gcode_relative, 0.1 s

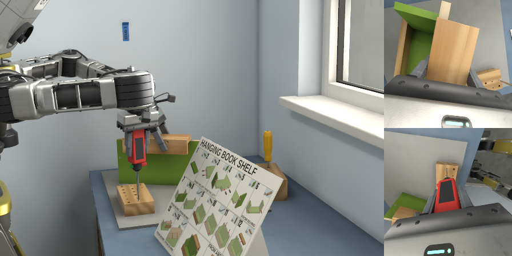R 397 -88 206, -3 17 -99, -99 -15 0, 42. L 565 96 160, 34 -24 -91, -58 -81 0, 76. Base. Camera -93 -1554 613, 41 89 -22, 91 -42 -3

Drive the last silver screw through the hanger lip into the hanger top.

T1 G91 G1 X-0.1 Y0.1 Z-1.1 A0.0 B0.0 C0.0 S32.0
T2 G91 G1 X0.0 Y0.0 Z0.0 A0.0 B0.0 C0.0 S35.5
